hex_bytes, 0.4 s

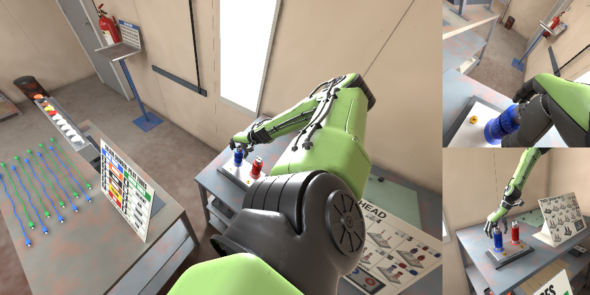R 88 661 529, 1 100 -1, -68 1 73, 62, tips 15 8 124, 24 85 126, 6 85 126, -10 40 66. Base. Head -52 50. Camera 1633, 0 77 64, 100 0 0

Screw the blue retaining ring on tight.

7FB7FE7DE7B177B50E5C0800800800800800800800800800800800800800800800800800
